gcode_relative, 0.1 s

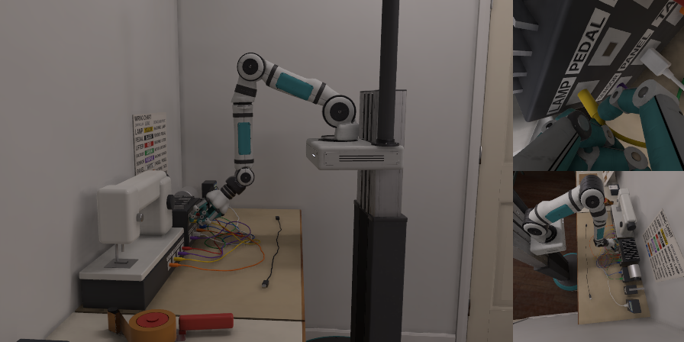R 589 -18 104, 72 11 -68, -64 49 -59, 23, tips 0 25 112, 10 -1 135, -15 -18 79, -7 7 133, -27 -9 147. Base. Camera 384 1657 561, -1 -99 -15, -100 1 0

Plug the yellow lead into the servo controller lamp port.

G91 G1 X-0.7 Y0.4 Z-0.1 A0.0 B0.0 C0.0 S22.5
